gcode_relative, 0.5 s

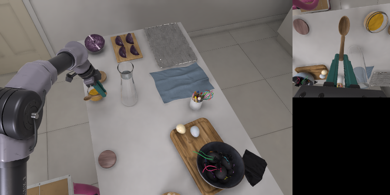R 534 484 203, 29 -11 -95, 19 98 -5, 12. Camera 568 -131 1013, 15 55 -82, 96 -27 0

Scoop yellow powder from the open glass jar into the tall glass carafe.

G91 G1 X0.1 Y68.4 Z-20.3 A-0.7 B-3.8 C0.0 S6.6
